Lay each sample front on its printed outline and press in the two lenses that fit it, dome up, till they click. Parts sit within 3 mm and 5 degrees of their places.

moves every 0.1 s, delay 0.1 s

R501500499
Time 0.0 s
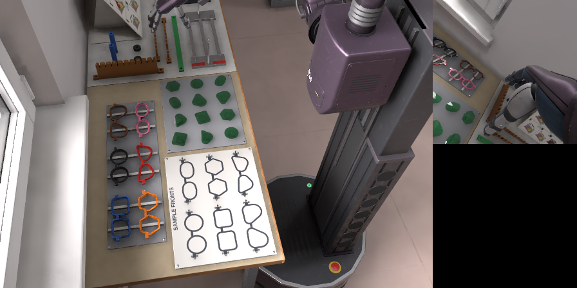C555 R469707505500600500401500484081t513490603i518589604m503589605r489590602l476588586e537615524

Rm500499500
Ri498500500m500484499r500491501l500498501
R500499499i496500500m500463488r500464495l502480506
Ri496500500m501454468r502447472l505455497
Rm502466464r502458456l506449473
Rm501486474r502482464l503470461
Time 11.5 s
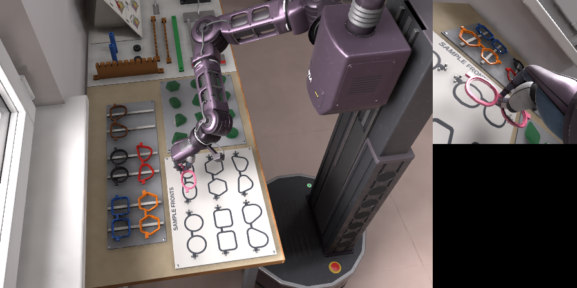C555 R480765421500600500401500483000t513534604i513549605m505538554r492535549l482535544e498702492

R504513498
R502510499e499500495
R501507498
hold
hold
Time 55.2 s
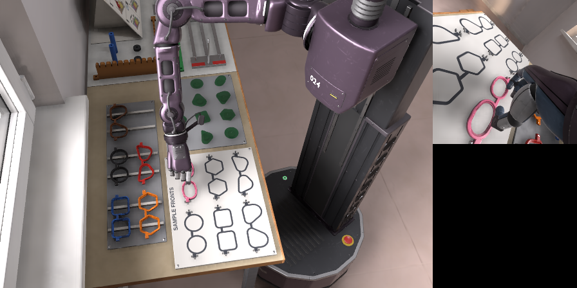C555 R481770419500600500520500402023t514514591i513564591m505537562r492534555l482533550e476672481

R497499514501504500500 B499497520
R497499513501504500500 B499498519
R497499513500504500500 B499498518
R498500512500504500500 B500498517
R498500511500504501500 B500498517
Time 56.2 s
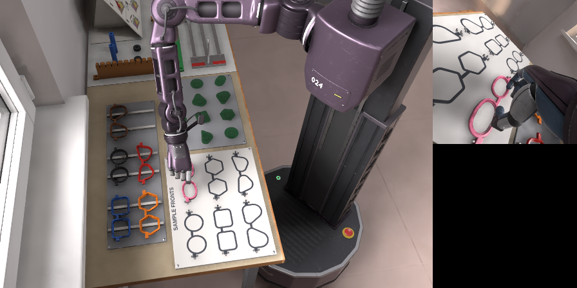C555 R481769419500600500520500402023t514514591i513564591m505537562r492534555l482533550e474673482

R499500507501502500500 B500499509
R499497505 B499499508
R501499504500502501500 B499499506
R501499503 B500499505
R501500503 B500500504
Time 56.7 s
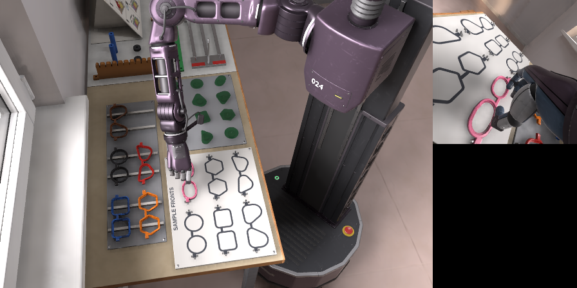C555 R481770420500600500521500402023t514514591i513564591m505537562r492534555l482533550e473673483

hold
hold
hold
R501499500
hold
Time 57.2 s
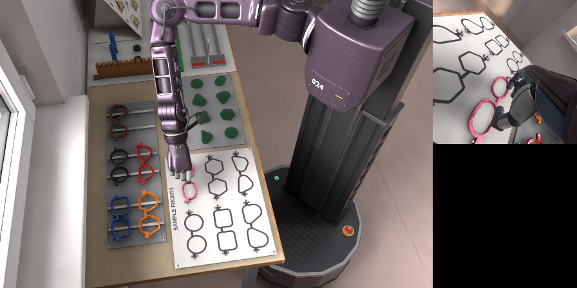C555 R481770420500600500521500402023t514514591i513564591m505537562r492534555l482533550e473673483

hold
hold
R498499495t500502499i500498499
R493498490t500505499i501495499m500500498r500500498l501501498
R489498486500501500500t500501500i500499500m500499500r500500501l501500500
R485498483t500503500i500497500m500500498r500500499l500500499
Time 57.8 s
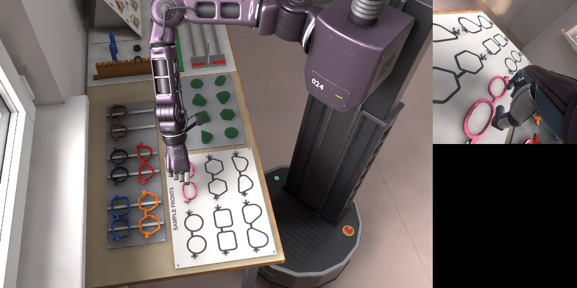C555 R480769418500600500521501402020t514516590i514562591m505537562r492534555l482533549e473674483

R480497476500501500500t500499500i500502501m500500501r500500501l500500501
R475496469500502501500l500500501
R473498467
R473501468
R476504472499501500500
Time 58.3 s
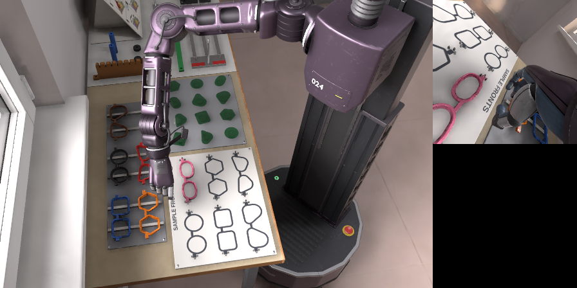C555 R467769403500600501518501402020t514517590i514562592m505537562r492534555l482533550e474684474

R479505476499502501500
R485505481
R489504485500501501500
R492503489
R495502492
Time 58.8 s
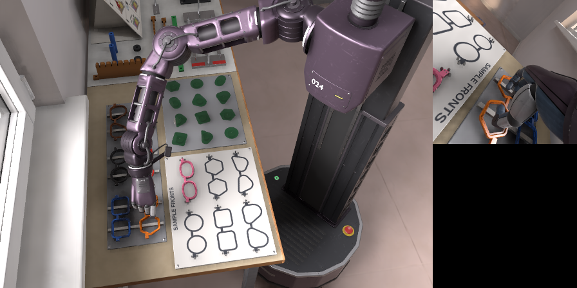C555 R458771392500600501516501401020t513517590i514562592m505537562r492534555l482533550e476691464

R498501495
hold
R501499500
hold
hold
R501502500
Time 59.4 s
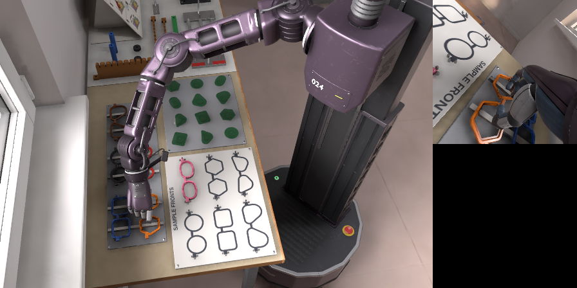C555 R457772390499600500516500401020t513517590i514562592m505537562r492534555l482533550e476692463

R500505501
R499506501
R499506500
R500506500
R501504500
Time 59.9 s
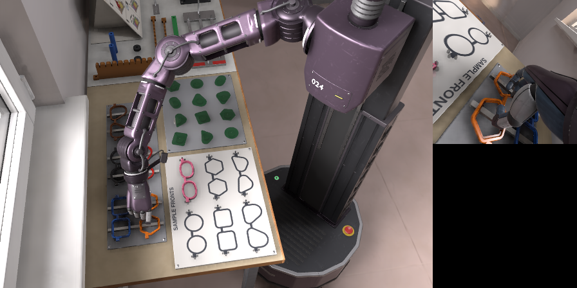C555 R456775390499600500516500401020t513517590i514562592m505537562r492534555l482533550e477695462

R501502500
R502501500
hold
R501500500
hold
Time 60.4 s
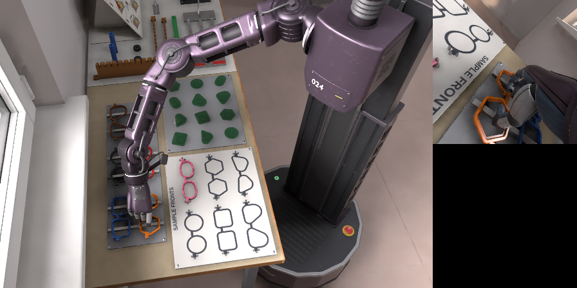C555 R456776390499600500516500401020t513517590i514562592m505537562r492534555l482533550e477695462

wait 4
R502499500
hold
hold
hold
Rt501505500i500495500
hold
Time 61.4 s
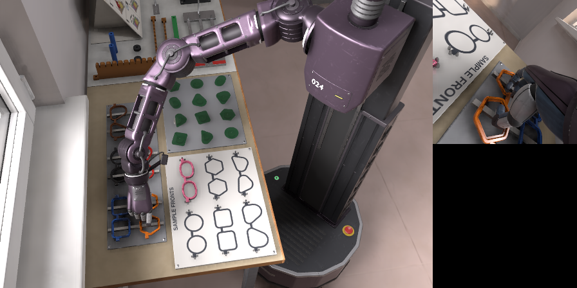C555 R456776390499600500516500401020t513517590i514562592m505537562r492534555l482533550e477695462

Ri500495500
Rt500502500i501495500
Ri501495500
Rt500502500i501495500
Rt500500499i500498499
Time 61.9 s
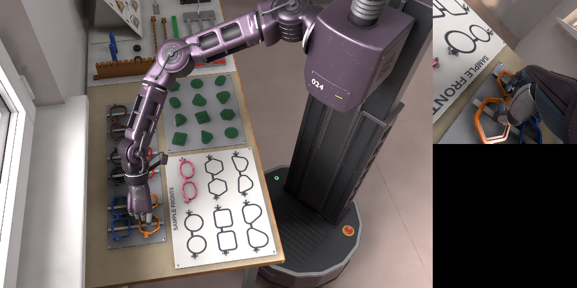C555 R456776390499600500516500401012t514521591i515554592m505537562r492534555l482533550e477695462

Rt500503498i500497497m500500498r500500498l500500498
Rm500500497
Rt500505499i501495498r500500497
Rt500504499m500500497l500500498
Rt500502499i501495499r500500498
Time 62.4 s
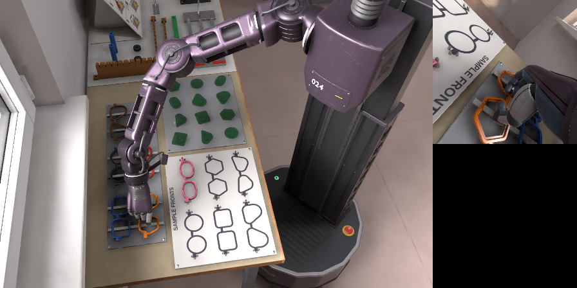C555 R456776390499600500516500401011t514522590i514555592m505537559r492534553l482533548e477695462

Rm500500497r500500498l500501498
Rr500501498
R502499500r500501499e502507504
Rm500500501e503513507
R501499500500500500500e504516508
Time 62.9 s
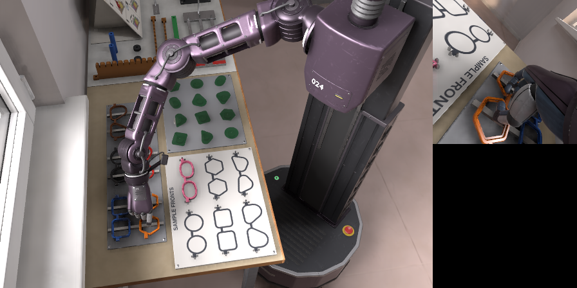C555 R456776390499600500516500401011t515522591i515555592m505537556r492535550l482534546e477696462

Re505517507
Re506518507
Re507518506
Re508518504
Re509518503
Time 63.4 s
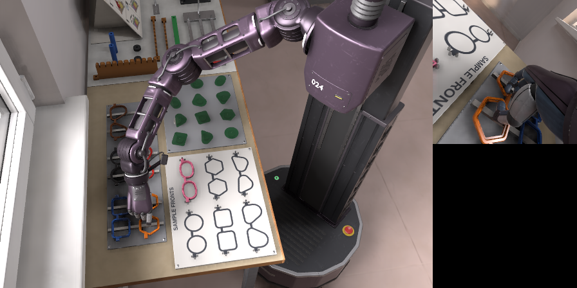C555 R456776390500600500516500401011t515522591i515555592m505537557r492535550l482534546e480705466

Re510518502
Re511519500
Re512519499
Re513519497
Rm500500499e514518495
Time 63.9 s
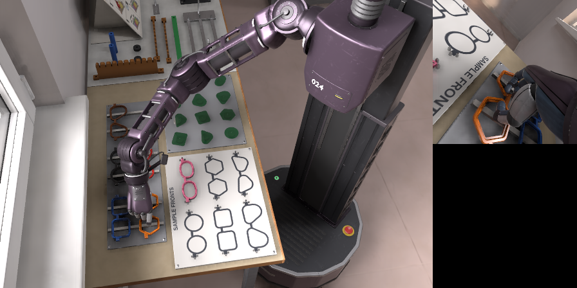C555 R456776390500600500516500401011t515522591i515555592m505537557r492535550l482534546e485714466

Re514518493
Re515517492
Re515516490
R501498500t500503499
R500496500i501495498m500500499r500500499l500500499
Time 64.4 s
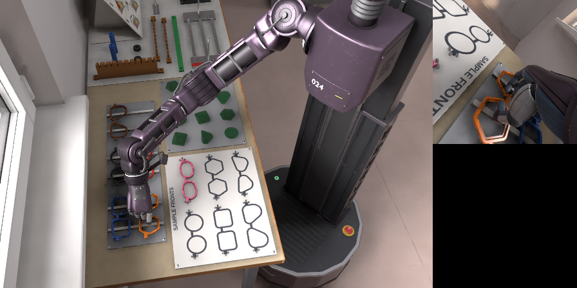C555 R456776390500600500516500401011t515522591i515555592m505537556r492535550l482534546e493723463

R500493500
R501490500t500503498
R504489501
R507489503i500495498m500501499r500501499
R514490508
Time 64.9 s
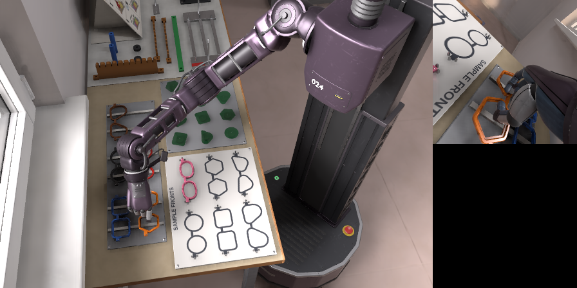C555 R457771391499600500516500401011t515522591i515555592m505537555r492535549l482534545e493724465

R522491514l500501499
R530494520
R536497524500499500500
R539499525e516511538
R541500526500499500500
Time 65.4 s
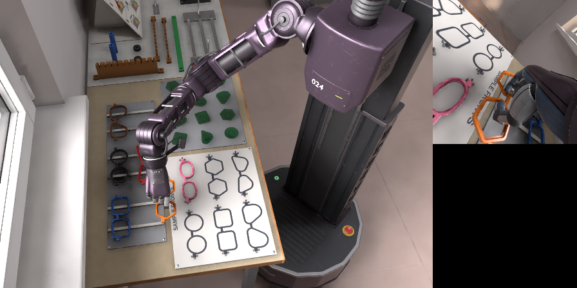C555 R472769401499600500517500401011t515522591i514555592m505538555r492536548l482535544e497729482

R541501526500499500500
R541502526
R539502525500498499500
R539502523
R534504520500499500500e521504525
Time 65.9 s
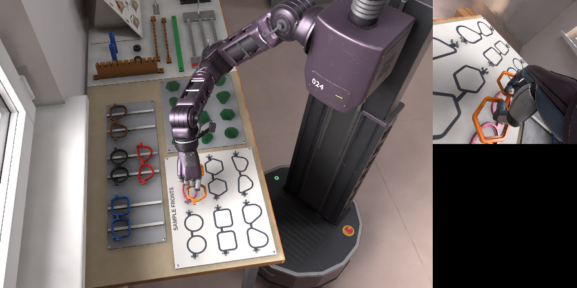C555 R490769414498600499519500402011t515522591i514555592m505538555r492536548l482535544e504730497

R526507516
R519509512
R514508508
R511506505
R508504503
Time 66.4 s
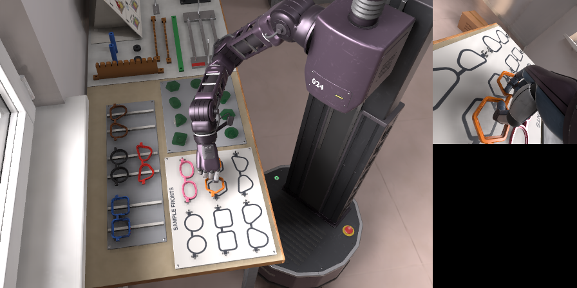C555 R501773421498600499519500402011t515522591i514555592m505538555r492536548l482535544e513732508

R506503501
R503501500
hold
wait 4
R500500498
hold
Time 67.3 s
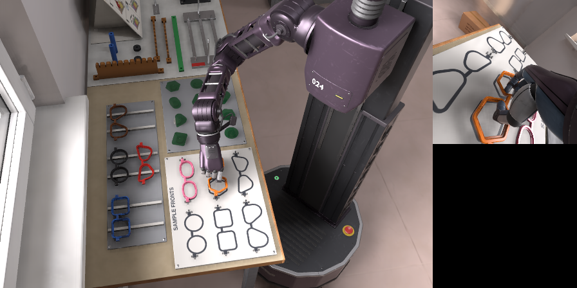C555 R503774422498600500519500402011t515522591i514555592m505538555r492536548l482535544e514732508

R500500499
hold
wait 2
R501502499500498498500
R501503499500497496500
R500504499501498496500
